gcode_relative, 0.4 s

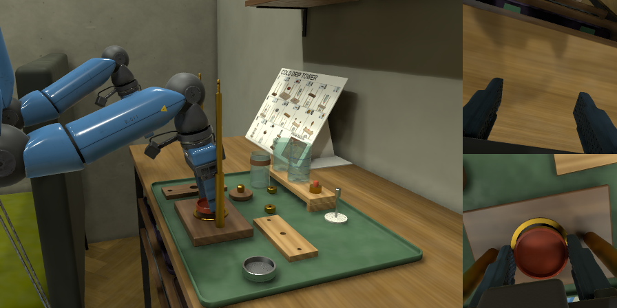R 523 -142 60, 21 0 -98, 0 -100 0, 58. L 457 325 107, 31 3 -95, -8 100 0, 78. Base. Camera 309 -857 378, 33 90 -29, 94 -34 0

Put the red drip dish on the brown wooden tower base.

T1 G91 G1 X0.8 Y1.0 Z-6.0 A0.0 B0.0 C0.0 S48.7
